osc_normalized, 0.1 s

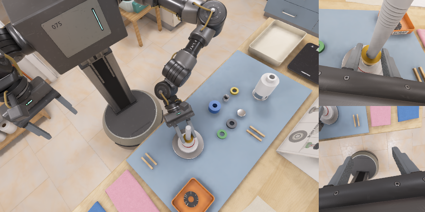R 485 -198 402, 25 7 -96, 26 -97 0, 80. L 657 108 112, 83 -15 -54, -17 -98 0, 38. Base. Camera 831 -43 840, -44 17 -88, 57 81 -12

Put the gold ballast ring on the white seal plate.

[0.000, 0.000, 0.000, 0.000, 0.000, 0.000, -0.45, -0.004, 0.003, -0.007, 0.000, 0.000, 0.000, 0.39, 0.000, 0.000, 0.000]
